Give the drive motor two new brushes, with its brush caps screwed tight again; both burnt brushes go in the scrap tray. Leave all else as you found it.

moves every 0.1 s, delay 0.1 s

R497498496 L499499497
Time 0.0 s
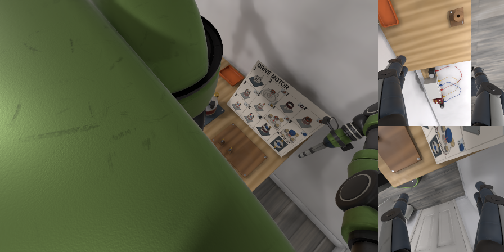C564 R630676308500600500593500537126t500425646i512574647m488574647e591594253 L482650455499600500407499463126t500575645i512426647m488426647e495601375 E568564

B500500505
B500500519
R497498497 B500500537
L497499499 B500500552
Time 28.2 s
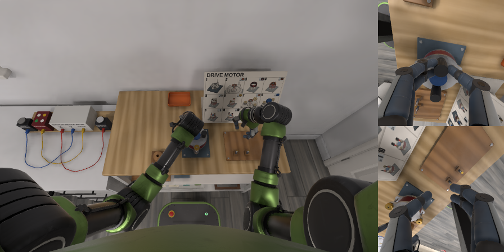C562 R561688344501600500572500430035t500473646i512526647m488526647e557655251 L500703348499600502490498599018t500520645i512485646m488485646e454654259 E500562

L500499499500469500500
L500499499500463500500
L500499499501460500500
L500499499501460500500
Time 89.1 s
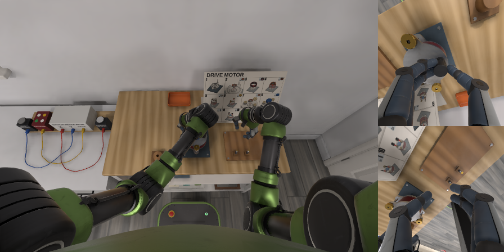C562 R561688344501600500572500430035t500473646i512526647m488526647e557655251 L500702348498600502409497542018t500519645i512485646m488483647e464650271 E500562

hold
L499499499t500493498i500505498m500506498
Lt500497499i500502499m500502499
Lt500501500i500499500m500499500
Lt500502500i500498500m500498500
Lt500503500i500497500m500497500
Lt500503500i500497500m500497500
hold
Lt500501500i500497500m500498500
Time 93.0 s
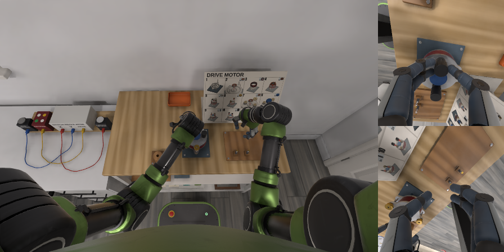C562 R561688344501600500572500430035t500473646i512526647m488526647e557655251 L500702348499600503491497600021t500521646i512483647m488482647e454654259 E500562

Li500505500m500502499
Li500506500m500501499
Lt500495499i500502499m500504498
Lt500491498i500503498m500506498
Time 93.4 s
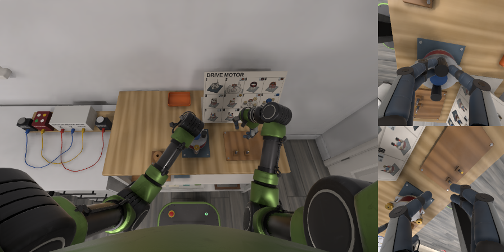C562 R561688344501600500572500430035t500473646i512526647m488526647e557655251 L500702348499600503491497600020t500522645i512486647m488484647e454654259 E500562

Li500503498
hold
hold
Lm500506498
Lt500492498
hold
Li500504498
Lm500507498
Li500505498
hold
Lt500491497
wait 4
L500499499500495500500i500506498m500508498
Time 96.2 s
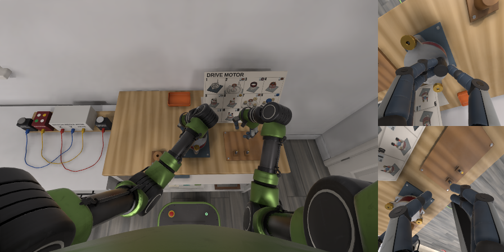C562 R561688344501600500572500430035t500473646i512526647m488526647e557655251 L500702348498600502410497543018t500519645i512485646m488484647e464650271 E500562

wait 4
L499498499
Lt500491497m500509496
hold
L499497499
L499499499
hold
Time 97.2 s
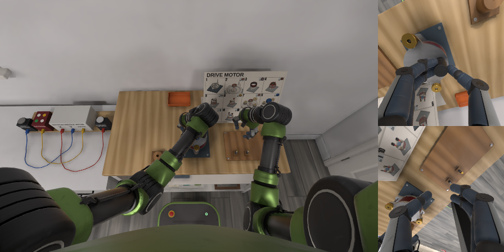C562 R561688344501600500572500430035t500473646i512526647m488526647e557655251 L500702348498600502409497542018t500519645i512485646m488484647e464650271 E500562

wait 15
L499499499t500495499i500504499m500505499
Lt500499500i500501500m500501500
Lt500501500i500499500m500499500
Lt500502500i500497500m500498500
Lt500504500i500496500m500497500
hold
Lt500501500m500498500
Li500497500m500498500
hold
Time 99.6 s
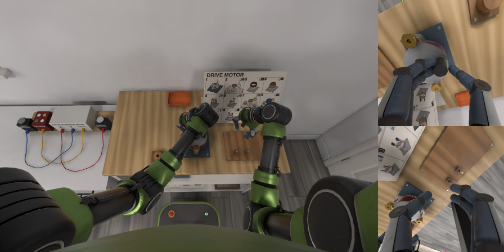C562 R561688344501600500572500430035t500473646i512526647m488526647e557655251 L500702348498600502409497542027t500523646i512479647m488479647e464650271 E500562

hold
Lm500499499
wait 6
L499500499500505500500
L500500499500517500500
L500500499500529500500
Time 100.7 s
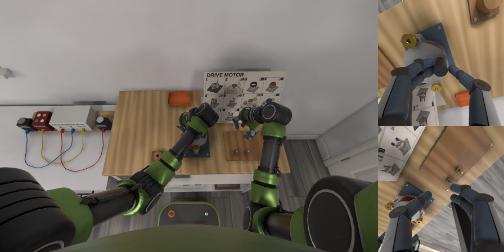C562 R561688344501600500572500430035t500473646i512526647m488526647e557655251 L500702348498600502411497545028t500523646i512478647m488478646e464650270 E500562

L500499499500536500500
L499499498500539501500
L498499498500540501500
L498499499500540501500
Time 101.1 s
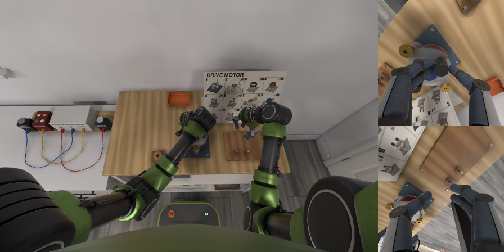C562 R561688344501600500572500430035t500473646i512526647m488526647e557655251 L500702348498600502435497576028t500523646i512478647m488478646e460653265 E500562

L499500499500540500500
L500500500500540500500
L500499500500535500500
L499499499501523500500
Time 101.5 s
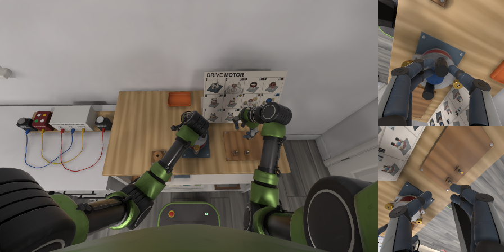C562 R561688344501600500572500430035t500473646i512526647m488526647e557655251 L500702348498600502476498597028t500523646i512478647m488478646e455654260 E500562

hold
hold
hold
hold
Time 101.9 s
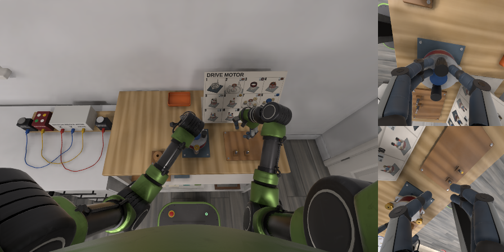C562 R561688344501600500572500430035t500473646i512526647m488526647e557655251 L500702348498600503491497600028t500523646i512478647m488478646e454654259 E500562

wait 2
Lt500494500i500505500m500505500
hold
Lt500499500i500505500
Li500506500m500505500
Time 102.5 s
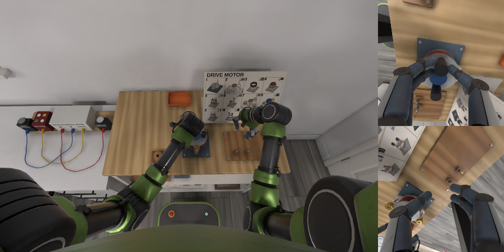C562 R561688344501600500572500430035t500473646i512526647m488526647e557655251 L500702348499600503491497600022t500521646i512482647m488482646e454654259 E500562

Li500505500m500505500
Li500506500m500499500
Lt500495498i500502499m500501499
Lt500491497i500504498m500503498
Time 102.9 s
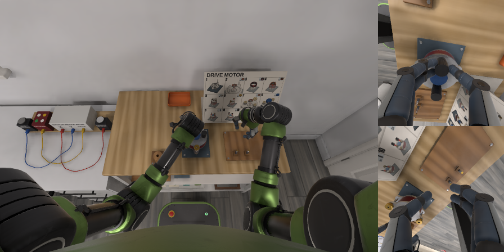C562 R561688344501600500572500430035t500473646i512526647m488526647e557655251 L500702348499600503491497600021t500522646i512486647m488483647e454654259 E500562

Lm500504498
Lt500493498m500503499
L500499499500501500500t500493498m500504499
hold
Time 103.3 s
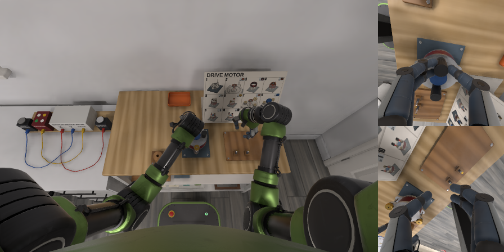C562 R561688344501600500572500430035t500473646i512526647m488526647e557655251 L500702348499600503491497600019t500521645i512485647m488484646e454654259 E500562

Lt500492498
Li500505498
hold
hold
Lm500505499
hold
Li500506498
Lt500491497
Lm500505498
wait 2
L499499499500495500500
L499499499500483500500m500506498
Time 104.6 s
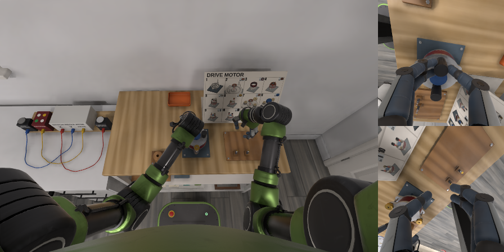C562 R561688344501600500572500430035t500473646i512526647m488526647e557655251 L500702348499600503491497600019t500520645i512485647m488484646e454654259 E500562

L499499499500471499500
L500499498501463499500t500491497
L500499499501461500500
L500499499501460500500
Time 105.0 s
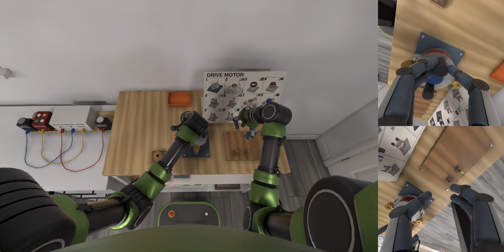C562 R561688344501600500572500430035t500473646i512526647m488526647e557655251 L500702348499600502461497592019t500520645i512485647m488484646e456654261 E500562

L500499499500460500500
L500499499500460500500
L500499499500460500500
L500499499501464500500
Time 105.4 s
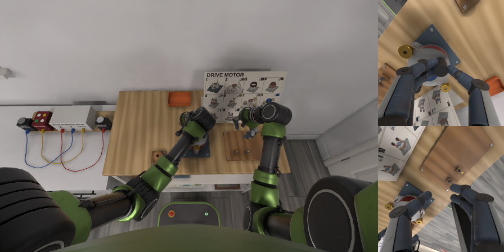C562 R561688344501600500572500430035t500473646i512526647m488526647e557655251 L500702348498600502420497560018t500520645i512485647m488484646e462651268 E500562

L499499499500476500500
hold
Lt500492498m500505499
hold
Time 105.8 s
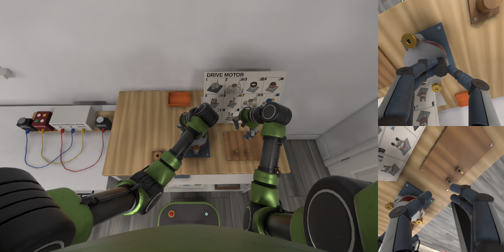C562 R561688344501600500572500430035t500473646i512526647m488526647e557655251 L500702348498600502409497542018t500520645i512485647m488484646e464650271 E500562

hold
Lt500494498i500504498m500505498
hold
hold
L499498499
hold
hold
L499497499t500493497i500506498
Lt500492497m500506498
L499499499t500491497i500507498m500507498
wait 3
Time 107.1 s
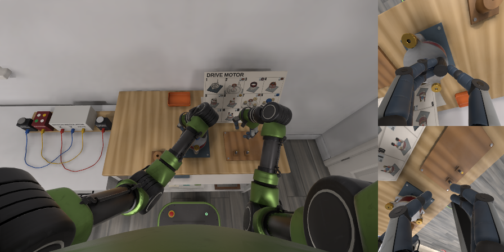C562 R561688344501600500572500430035t500473646i512526647m488526647e557655250 L500702348498600501409497542018t500519645i512485647m488483646e464650271 E500562

hold
hold
hold
hold
hold
hold
L500499499
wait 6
Lt500494499i500504499m500504499
Lt500499500i500501500m500501500
Lt500501500i500499500m500499500
Lt500502500i500498500m500497500
L499500499t500503500i500497500m500497500
hold
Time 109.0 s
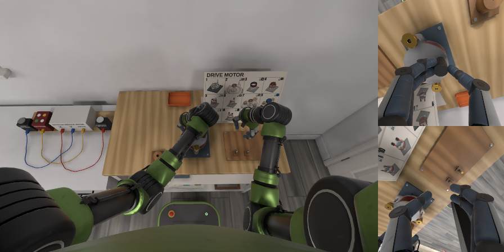C562 R561688344501600500572500430035t500473646i512526647m488526647e557655251 L500702348498600501409497542024t500523646i512482647m488480647e465650272 E500562

hold
Lt500499500i500496500m500498500
hold
Lt500499500
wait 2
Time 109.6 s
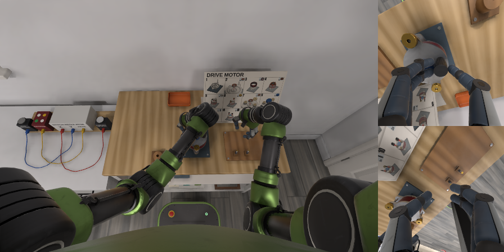C562 R561688344501600500572500430035t500473646i512526647m488526647e557655251 L500702348498600501409497542027t500522646i512478647m488478647e465650272 E500562

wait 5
L500499499500504500500
L500499499500515500500
L500499499500527500500
L499499498500536500500
L499500498500539501500
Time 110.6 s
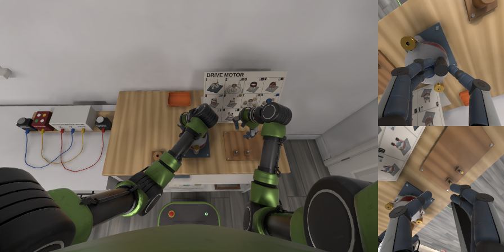C562 R561688344501600500572500430035t500473646i512526647m488526647e557655250 L500702348498600501416497554027t500522646i512478647m488478647e463651270 E500562

L499500498500540501500
L499500499500540501500
L499499499500540500500
L499499500500540500500
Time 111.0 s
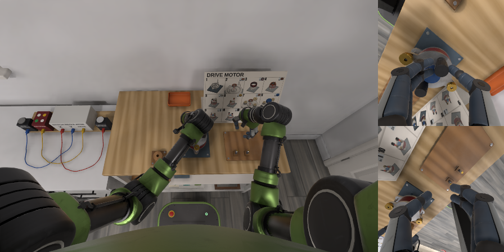C562 R561688344501600500572500430035t500473646i512526647m488526647e557655251 L500702348497600502454497589028t500523646i512478647m488478647e458653263 E500562

L499499499500537500500
L499499499501525500500
hold
hold
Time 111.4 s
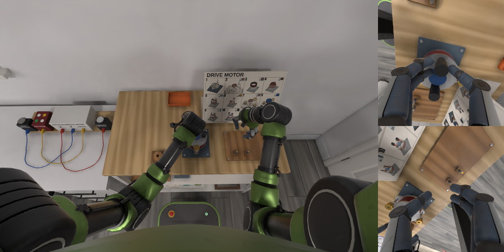C562 R561688344501600500572500430035t500473646i512526647m488526647e557655251 L500702348498600502488498599028t500523646i512478647m488478647e455654259 E500562

hold
hold
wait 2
Lt500494500i500506500m500505500
hold
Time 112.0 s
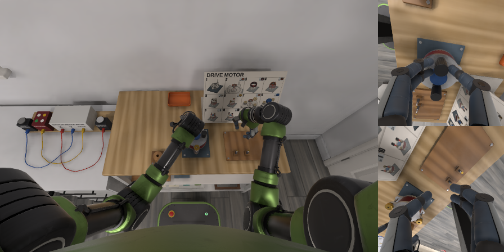C562 R561688344501600500572500430035t500473646i512526647m488526647e557655251 L500702348498600503491497600026t500522646i512479647m488479647e454654259 E500562

Lt500499500i500506500m500505500
Li500506500m500506500
Li500506500m500501500
Lt500495498i500502499m500502499
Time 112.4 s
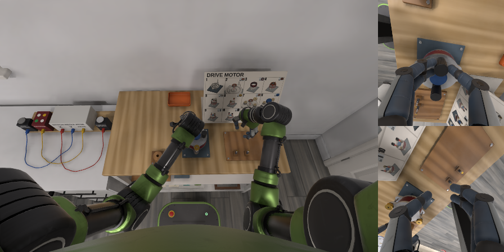C562 R561688344501600500572500430035t500473646i512526647m488526647e557655251 L500702348498600503491497600021t500522646i512485648m488484647e454654259 E500562

Lt500491497i500504498m500504498
Lt500489497i500505497m500505498
Lt500491498i500504498
hold
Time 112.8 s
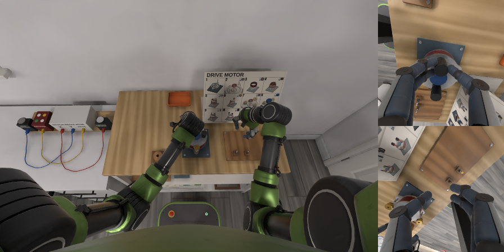C562 R561688344501600500572500430035t500473646i512526647m488526647e557655251 L500702348498600503491497600019t500520646i512485647m488484647e454654259 E500562

Li500505498
Lt500491497
hold
Lt500490497i500506498m500505498
Lm500506498
Lt500489497i500507498
hold
hold
L500500499
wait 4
L499499499
hold
hold
L499499499500496500500
L499500499500485500500
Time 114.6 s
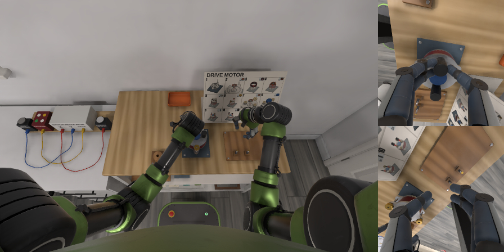C562 R561688344501600500572500430035t500473646i512526647m488526647e557655251 L500702348498600503491497600018t500519646i512484647m488483647e454654259 E500562

L499500499500473499500
L499499498500464499500
L500499499500461499500
L500499499500460500500
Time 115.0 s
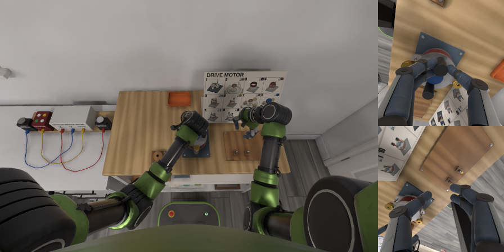C562 R561688344501600500572500430035t500473646i512526647m488526647e557655251 L500702348499600502457498590018t500519646i512484647m488483647e457653263 E500562

L500499499500460500500
L499499498501460500500
L499499498501460500500
L499499499500463500500
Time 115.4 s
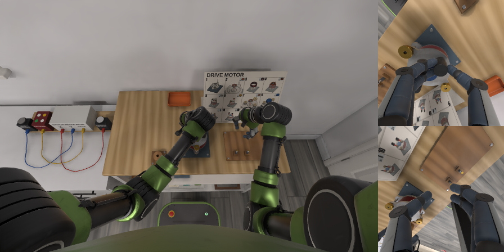C562 R561688344501600500572500430035t500473646i512526647m488526647e557655251 L500702348498600502421497561018t500519646i512484647m488483647e462651268 E500562

L499499499500475500500
hold
hold
L500499499500499500500
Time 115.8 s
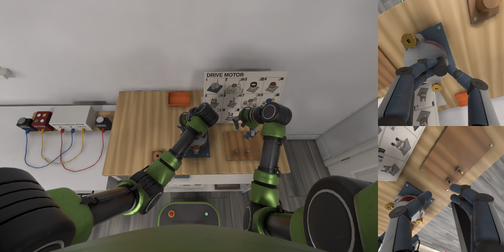C562 R561688344501600500572500430035t500473646i512526647m488526647e557655250 L500702348498600502410497543018t500519646i512484647m488483647e464650271 E500562

hold
L499499499
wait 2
L499498499
hold
L499497499
hold
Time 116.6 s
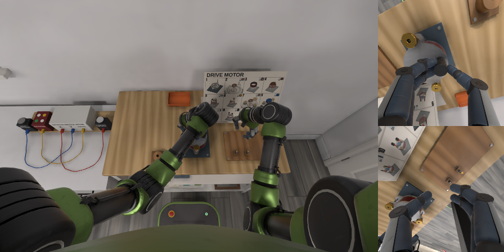C562 R561688344501600500572500430035t500473646i512526647m488526647e557655250 L500702348498600501409497542018t500519646i512484647m488483647e465650271 E500562

L499499499
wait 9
L499499498
hold
hold
hold
hold
hold
hold
Lt500495498i500504499m500504499
Lt500499500i500501500m500501500
Lt500501500i500499500m500499500
Lt500503500i500497500m500497500
Lt500504500i500496500m500496500
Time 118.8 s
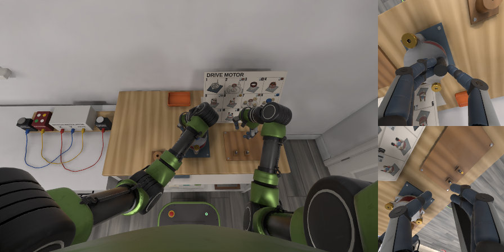C562 R561688344501600500572500430035t500473646i512526647m488526647e557655250 L500702348498600501409497542021t500520646i512483648m488482647e464650271 E500562

Li500496500m500496500
Li500496500
Lt500500499m500499499
Li500499499
hold
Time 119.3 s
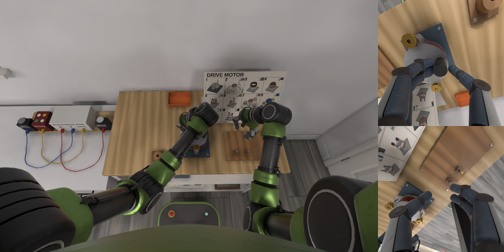C562 R561688344501600500572500430035t500473646i512526647m488526647e557655251 L500702348498600501409497542028t500523645i512478647m488478646e464650271 E500562

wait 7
L500500499500506500500
L500500499500518500500
L500500499500530500500
L499499499500537500500
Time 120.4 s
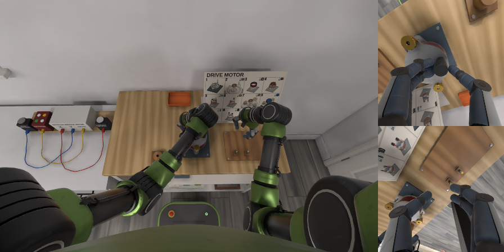C562 R561688344501600500572500430035t500473646i512526647m488526647e557655250 L500702348498600501415497552028t500523645i512478647m488478646e464650270 E500562

L499499499500539501500
L499499499500540501500
L499499499500540501500
L499500499500540500500
